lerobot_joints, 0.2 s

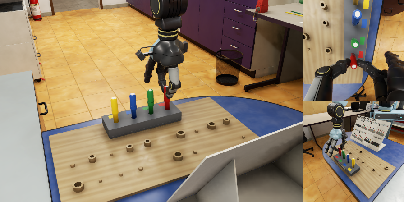R joints 32 45 -2 99 2 33 3, 648 -392 122, 4 -4 -100, 79 -61 6, 12, tips 0 -19 175, 30 98 176, 0 17 178, -30 102 174. Torso joints 531. Camera 254 378 566, 44 -75 -49, -87 -49 -3
{"j1.pos": 31.9, "j2.pos": 44.7, "j3.pos": -2.2, "j4.pos": 98.7, "j5.pos": 2.1, "j6.pos": 33.5, "j7.pos": 2.8, "grip.pos": 8, "thumb_x.pos": 0.0, "thumb_y.pos": -18.6, "thumb_z.pos": 175.2, "index_x.pos": 30.3, "index_y.pos": 97.7, "index_z.pos": 175.7, "middle_x.pos": 0.0, "middle_y.pos": 17.1, "middle_z.pos": 177.5, "ring_x.pos": -30.3, "ring_y.pos": 101.7, "ring_z.pos": 173.7, "t1.pos": 530.9}

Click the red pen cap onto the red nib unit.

{"j1.pos": 32.0, "j2.pos": 45.1, "j3.pos": -2.2, "j4.pos": 98.6, "j5.pos": 2.1, "j6.pos": 33.3, "j7.pos": 2.8, "grip.pos": 0, "thumb_x.pos": 0.0, "thumb_y.pos": -2.5, "thumb_z.pos": 168.7, "index_x.pos": 30.3, "index_y.pos": 97.6, "index_z.pos": 175.8, "middle_x.pos": 0.0, "middle_y.pos": -8.7, "middle_z.pos": 165.9, "ring_x.pos": -30.3, "ring_y.pos": 101.3, "ring_z.pos": 174.0, "t1.pos": 530.5}
